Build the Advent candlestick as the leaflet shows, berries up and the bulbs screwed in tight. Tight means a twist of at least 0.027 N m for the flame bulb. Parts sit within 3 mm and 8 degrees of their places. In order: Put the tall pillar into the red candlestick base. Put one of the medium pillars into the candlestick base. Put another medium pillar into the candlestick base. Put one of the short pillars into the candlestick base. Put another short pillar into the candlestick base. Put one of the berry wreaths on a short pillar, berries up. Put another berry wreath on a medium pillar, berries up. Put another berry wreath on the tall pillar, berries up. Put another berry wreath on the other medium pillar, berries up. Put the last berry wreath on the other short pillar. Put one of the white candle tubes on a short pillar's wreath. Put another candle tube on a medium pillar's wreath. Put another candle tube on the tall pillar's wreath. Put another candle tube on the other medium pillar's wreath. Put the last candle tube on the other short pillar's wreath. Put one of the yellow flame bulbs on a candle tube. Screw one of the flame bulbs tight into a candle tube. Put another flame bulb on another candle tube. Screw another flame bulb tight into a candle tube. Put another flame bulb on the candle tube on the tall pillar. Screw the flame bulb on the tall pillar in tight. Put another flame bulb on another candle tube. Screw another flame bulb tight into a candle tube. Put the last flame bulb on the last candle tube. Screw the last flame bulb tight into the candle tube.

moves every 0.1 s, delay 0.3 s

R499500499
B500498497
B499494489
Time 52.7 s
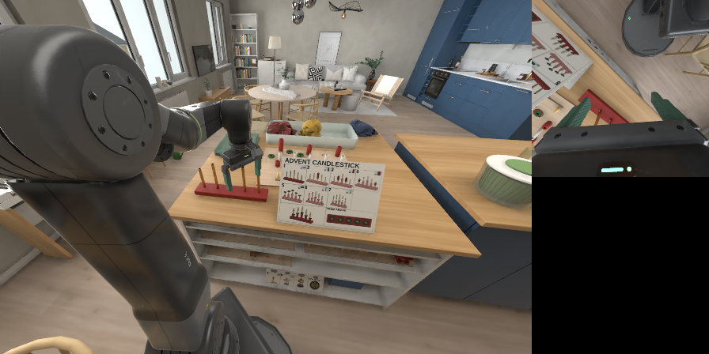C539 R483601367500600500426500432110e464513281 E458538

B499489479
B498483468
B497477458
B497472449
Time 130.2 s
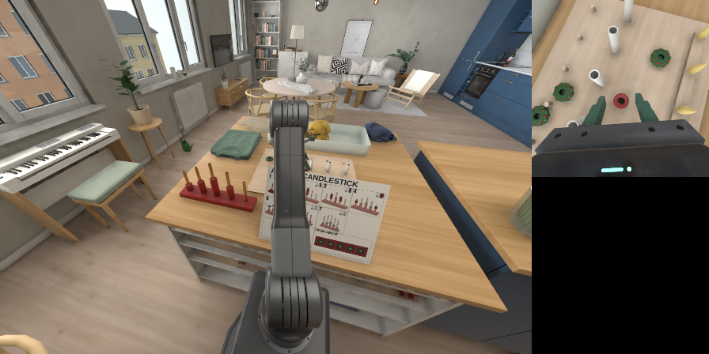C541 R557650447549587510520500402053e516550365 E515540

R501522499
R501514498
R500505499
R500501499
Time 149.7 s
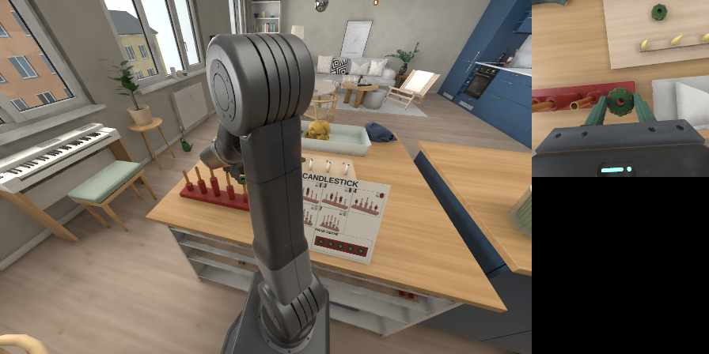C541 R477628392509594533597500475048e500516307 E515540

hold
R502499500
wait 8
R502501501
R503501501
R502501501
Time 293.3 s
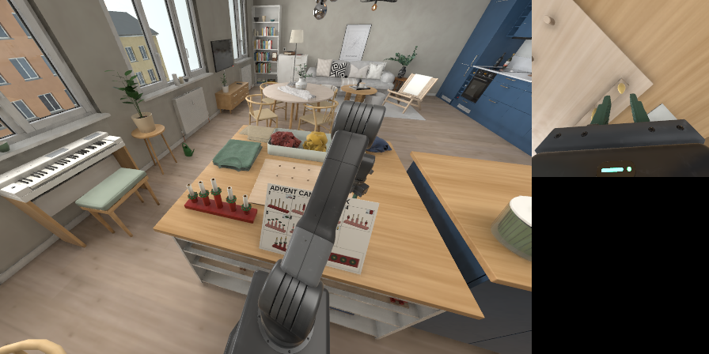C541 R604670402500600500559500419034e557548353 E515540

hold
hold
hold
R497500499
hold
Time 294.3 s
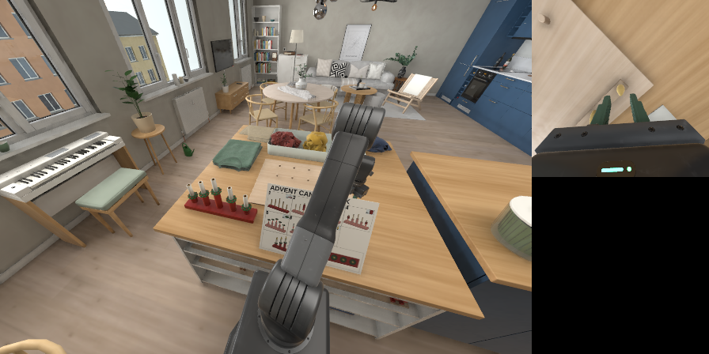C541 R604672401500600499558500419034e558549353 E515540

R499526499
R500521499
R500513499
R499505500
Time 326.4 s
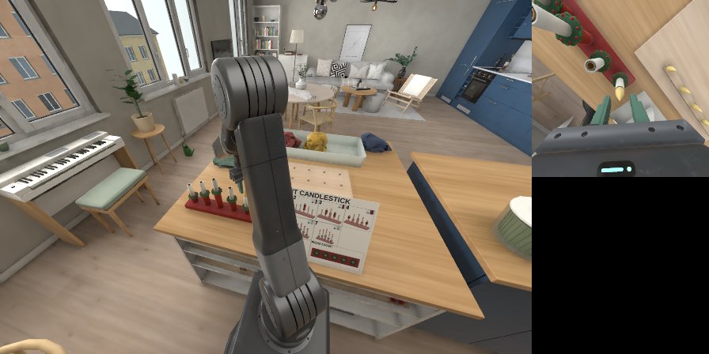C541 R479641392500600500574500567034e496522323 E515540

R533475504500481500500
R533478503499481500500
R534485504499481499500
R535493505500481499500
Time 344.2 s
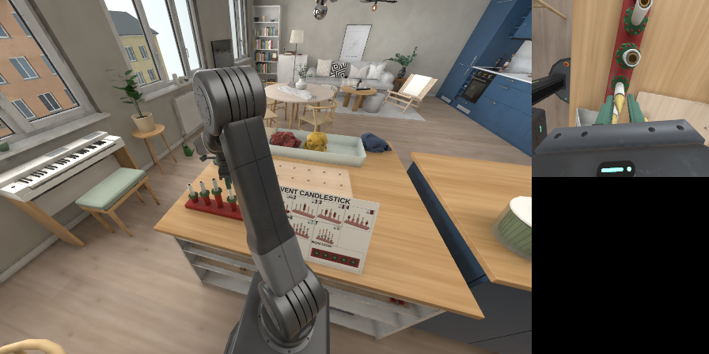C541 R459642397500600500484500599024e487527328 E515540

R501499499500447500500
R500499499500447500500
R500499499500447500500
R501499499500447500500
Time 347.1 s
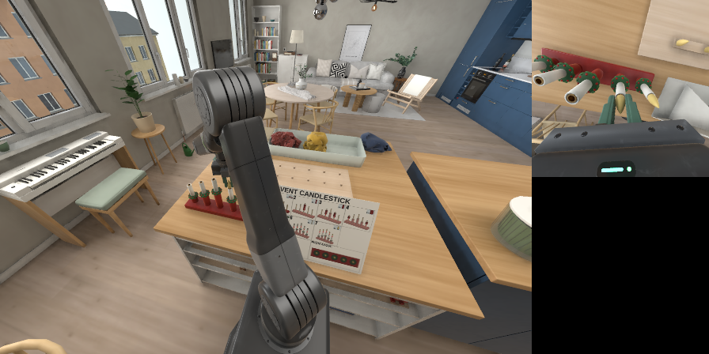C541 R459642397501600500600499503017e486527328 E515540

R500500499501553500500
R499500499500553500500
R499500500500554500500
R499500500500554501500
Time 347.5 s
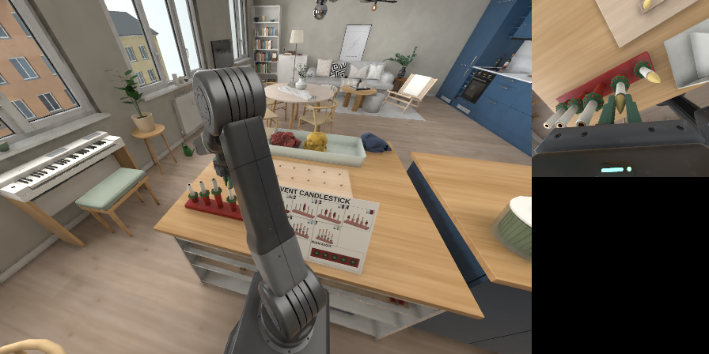C541 R459642397500600500574500433018e486527328 E515540

R499500500500553501500
R499500500500553500500
R499500500501554500500
R499500501501554501500
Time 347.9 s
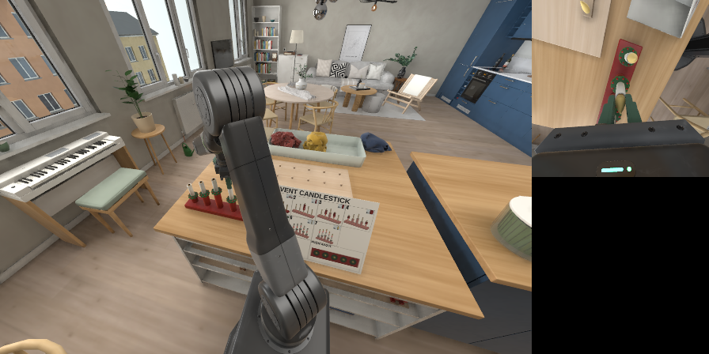C541 R460642397500600500505500400018e486527329 E515540

R499500501501553501500
R500500501500553500500
R500500500500554500500
R500500500501554501500
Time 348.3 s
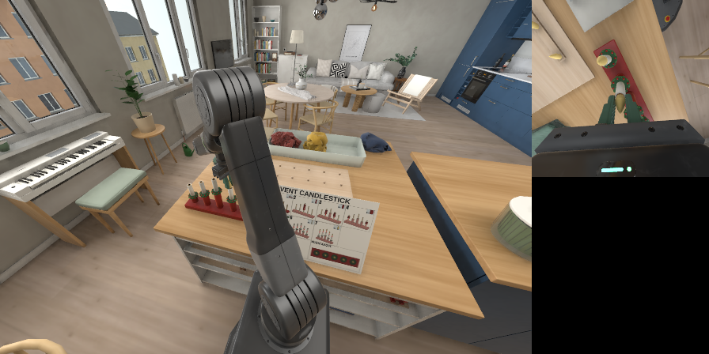C541 R460642397500600500432500426018e486527329 E515540

R500500500501553501500
R500500500501553500500
R500500500500554500500
R500500500500554501500
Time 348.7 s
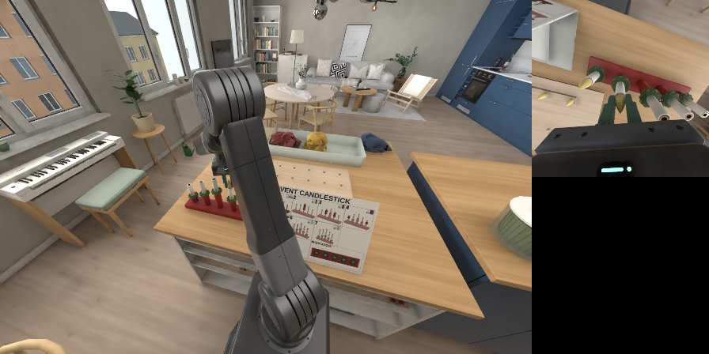C541 R460642397500600500400500496018e486527329 E515540

R500500500501553501500
R500500500501553500500
R500500500501554500500
R500500500500554500500
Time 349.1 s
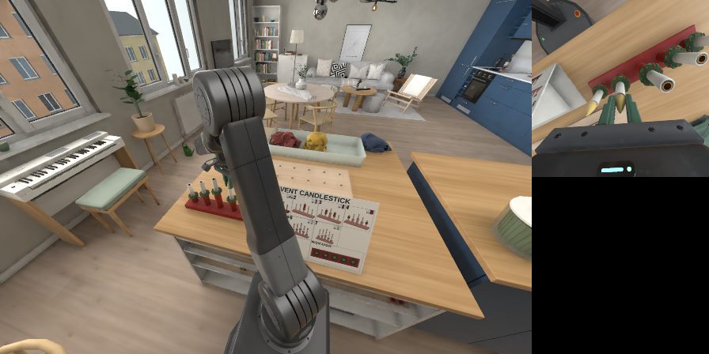C541 R459642397500600499427500568018e486527329 E515540

R500500500500553501500
R500500500501553500500
R501500500501554500500
R501500500501550500507
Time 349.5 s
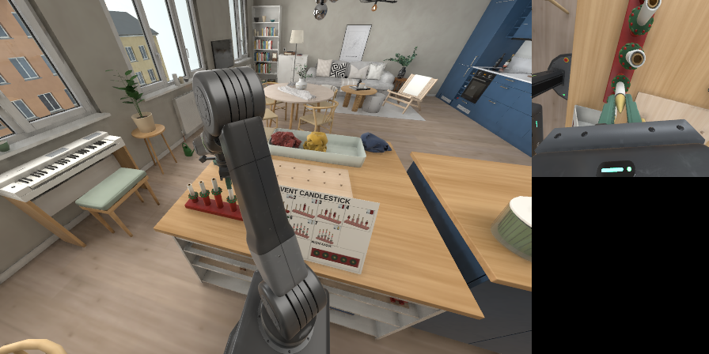C541 R459642397500600499497501600018e486527329 E515540

R501500500501532500500
R501499500500512500500
hold
R501500499
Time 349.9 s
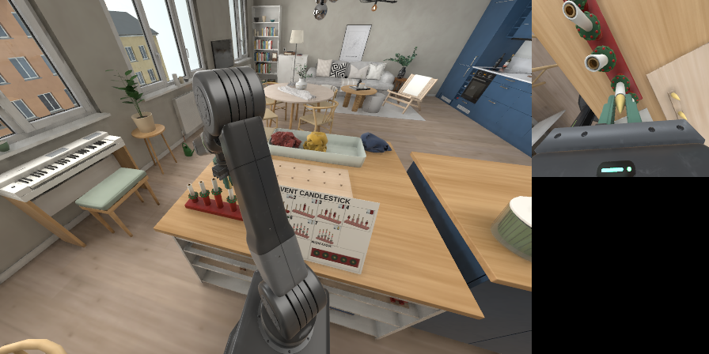C541 R459642397501600500565500576018e486527328 E515540

hold
hold
hold
hold
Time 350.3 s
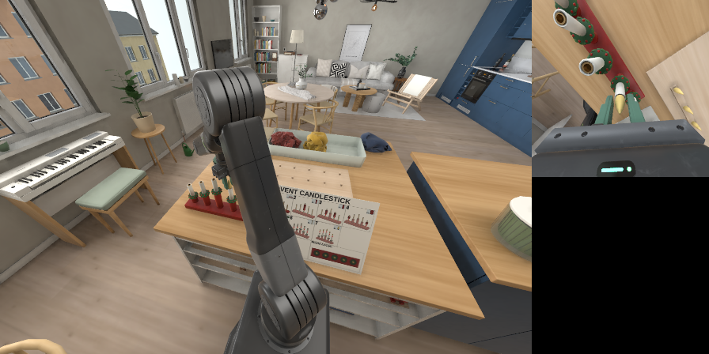C541 R459642397501600500568500573025e486527329 E515540

R501499499500479501500
R501499499500457501500
R501499499501448500500
R500499499501447500500
R500499499500447500500
R501499499500447500500
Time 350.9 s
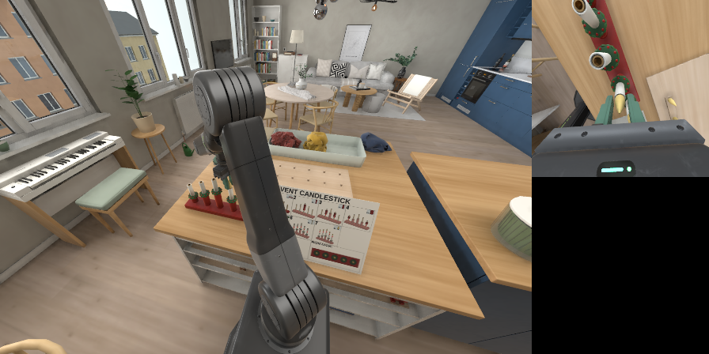C541 R459642397500600500543500590025e486527328 E515540

R501500499500447500500
R501499499500447500500
R501499499500447500500
R501499499500447500500
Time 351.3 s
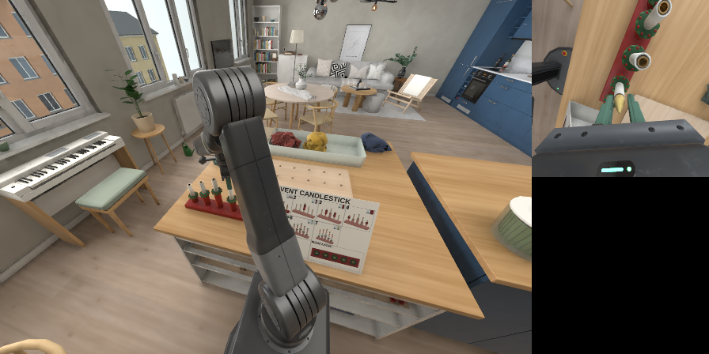C541 R459642397500600500466500594025e486527328 E515540

R501499499500447500500
R500499499500447500500
R501499499500447500500
R501500499500447500500
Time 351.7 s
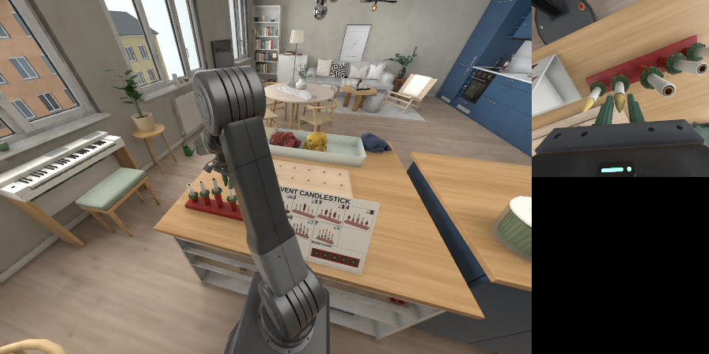C541 R459642397500600500409500542025e486527328 E515540

R501500499500448500500
R500499499500448500500
R500499499500447500500
R501499499500447500500
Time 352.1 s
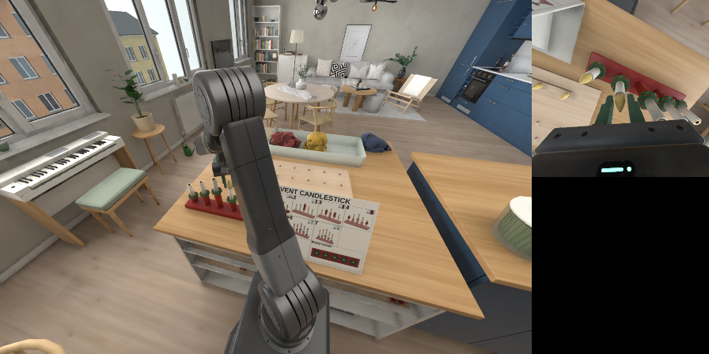C541 R459642397500600500406500465025e486527328 E515540

R501499499501447500500
R501499499501447500500
R501499499500447500500
R501500499500447500500
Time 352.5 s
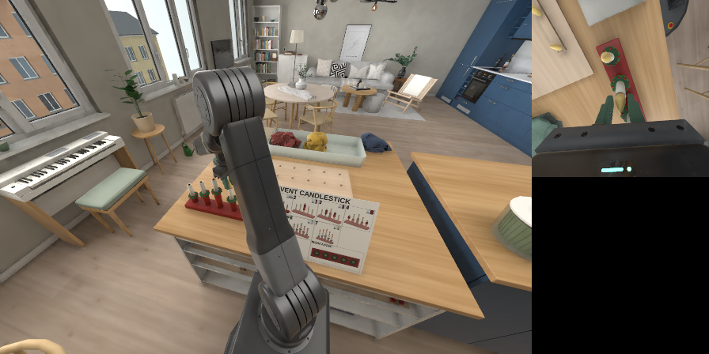C541 R459642397500600499459499409025e486527329 E515540

R500500499500447500500
R500499499500447500500
R501498499500448500500
R501499499500448500500
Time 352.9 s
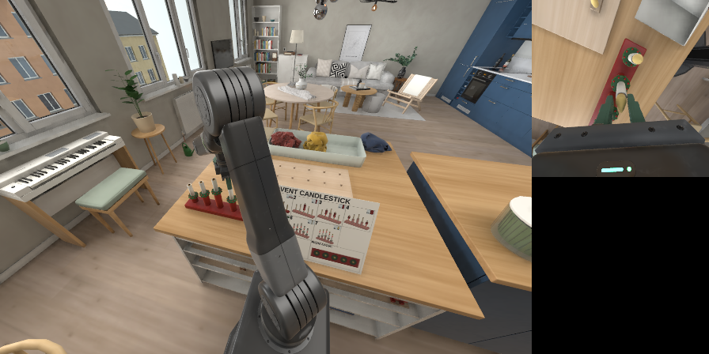C541 R459642397500600500536500407025e486527328 E515540

R501499499500447500500
R501499499500450500491
R501499499500468501500
R501499499500488501500
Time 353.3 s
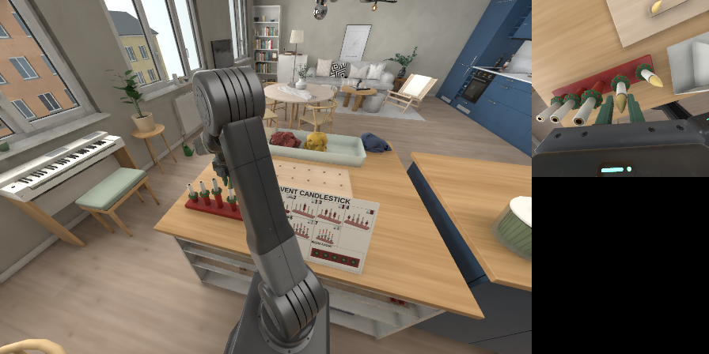C541 R459642397500600500591500459025e486527328 E515540

hold
hold
hold
hold
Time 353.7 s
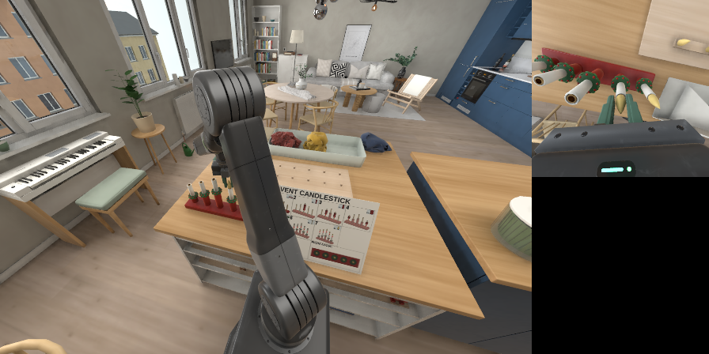C541 R459642397500600500600500506018e486527328 E515540

R500499499500522500500
R500499499500544500500
R500499499501552500500
R500499499501553500500
R500499500500554500500
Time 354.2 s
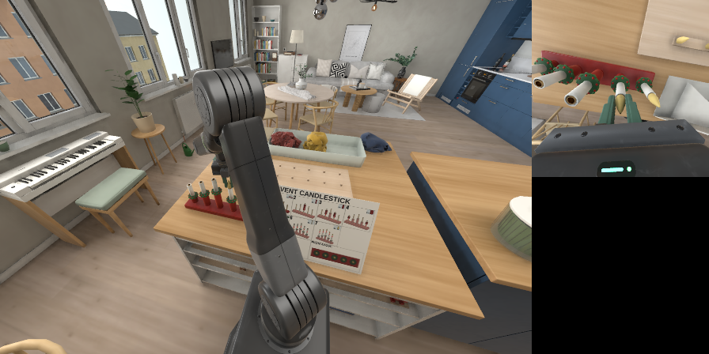C541 R459642397500600499600500494018e486527328 E515540

R500499500500554500500
R500499500500553500500
R499500499501553501500
R499500500501554501500
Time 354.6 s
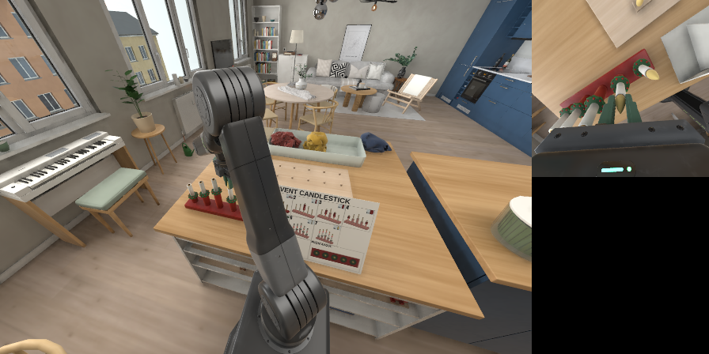C541 R459642397501600500567499426018e486527329 E515540

R499500500500554500497
R500500500500553500500
R500500500501553500500
R500500500501554501500
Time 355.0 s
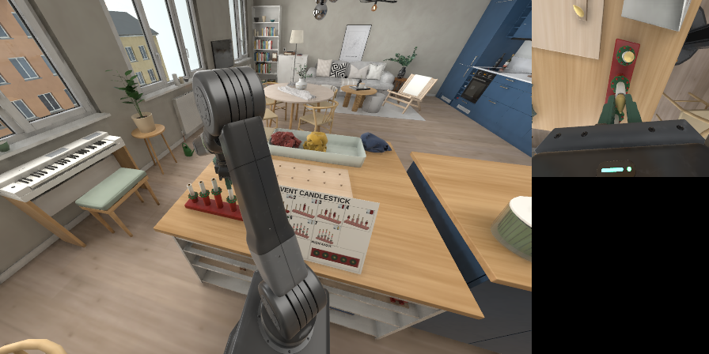C541 R459642397500600500495500400018e486527329 E515540

R500500500500554501500
R500500500500553500500
R500500501500553500500
R500500501501554500500
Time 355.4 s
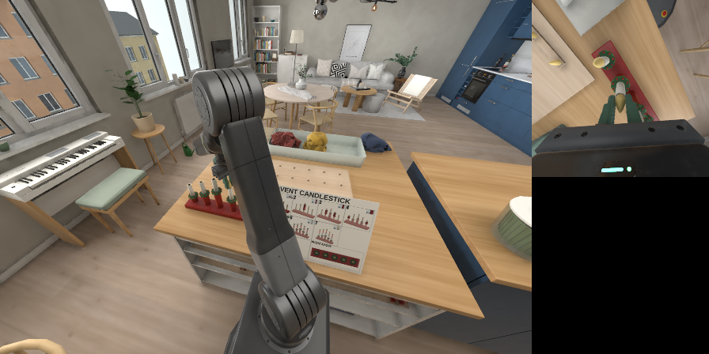C541 R459642397500600500425500433018e486527329 E515540

R500500500501554500500
R500500500501553501500
R500499500501553501500
R500499500500554500500
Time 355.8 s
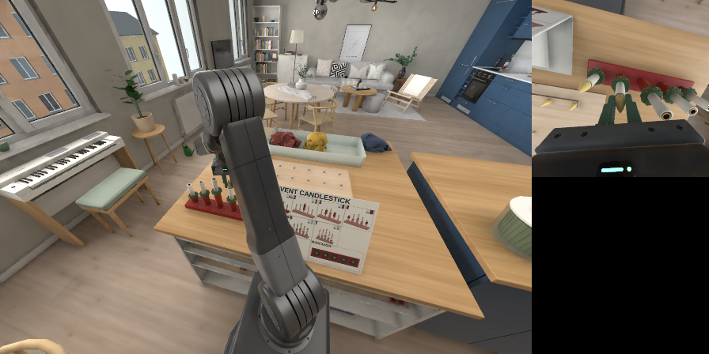C541 R459642397500600499400501506018e486527329 E515540

R500499500500554500500
R500499500501554500500
R500499500501553500500
R500500500501553501500
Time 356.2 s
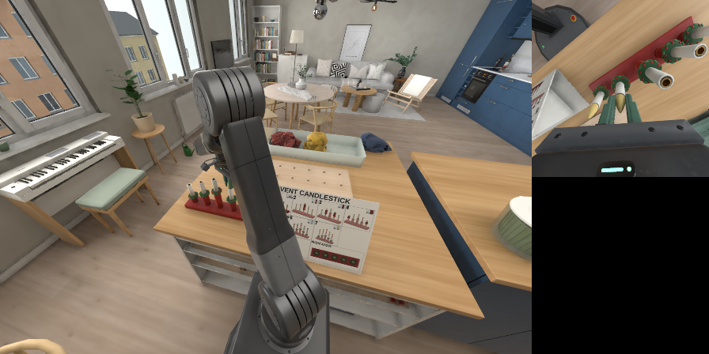C541 R459642397500600500434501575018e486527329 E515540

R500500500501554501500
R500500500501554500500
R500500500500550500507
R500499500500532500500
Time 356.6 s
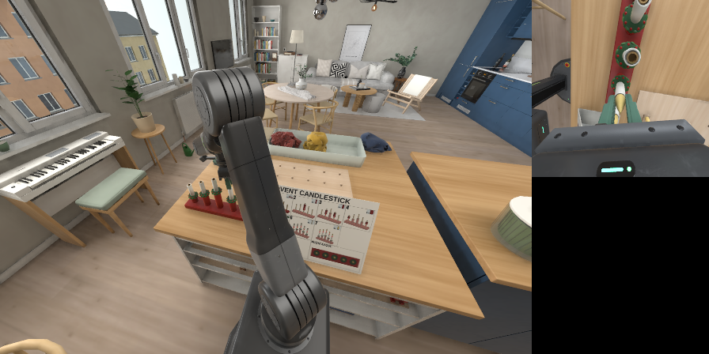C541 R459642397500600500506500600017e486527329 E515540

R500499500501513500500
hold
hold
R502499499500500501500
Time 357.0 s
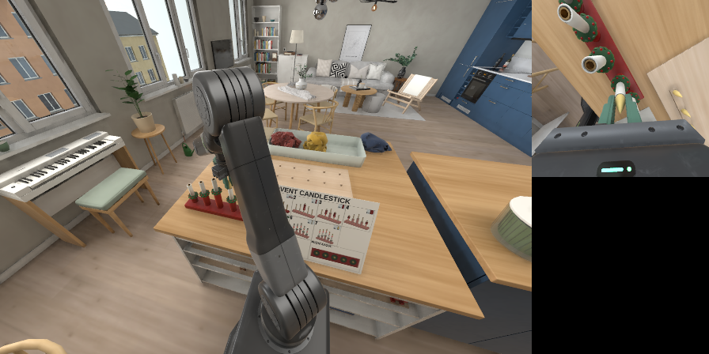C541 R459642397501600499566500575023e486527329 E515540

hold
hold
hold
R501500499500478500500
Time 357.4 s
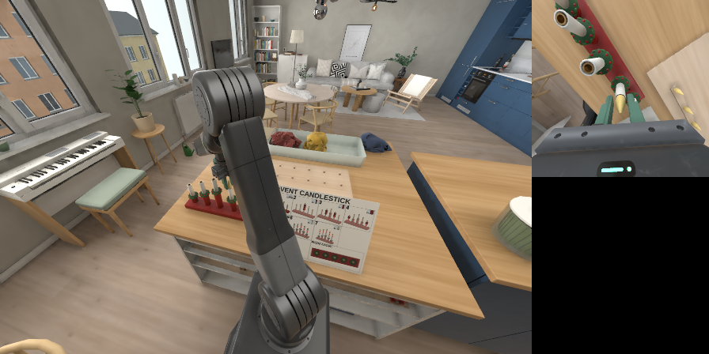C541 R459642397500600500568500573024e486527328 E515540

R501500499500456500500
R501499499500448500500
R500499499500448500500
R500499499500447500500
